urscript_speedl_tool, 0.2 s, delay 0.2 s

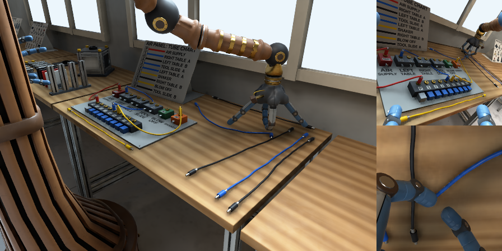R 309 470 946, 0 100 0, 8 0 100, 16, tips 0 -18 163, 145 0 159, 0 18 162, -145 0 159. L -663 261 1172, 98 -1 19, 5 -95 -32, 195, tips 0 110 179, 110 0 179, 0 -109 179, -109 0 179. Camera 505, 0 44 90, 100 0 0

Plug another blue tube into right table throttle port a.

speedl(in_tool([0.000, 0.000, 0.000, 0.00, 0.00, 0.00]), a=5) # right
rq_move(233) # right
set_thumb([0.000, 0.000, 0.000]) # right
set_index([0.000, 0.000, 0.000]) # right
set_middle([0.000, 0.000, 0.000]) # right
set_ring([0.000, 0.000, 0.000]) # right
speedl(in_tool([0.000, 0.000, 0.000, 0.00, 0.00, 0.00]), a=5) # left
rq_move(0) # left
set_thumb([0.000, 0.000, 0.000]) # left
set_index([0.000, 0.000, 0.000]) # left
set_middle([0.000, 0.000, 0.000]) # left
set_ring([0.000, 0.000, 0.000]) # left
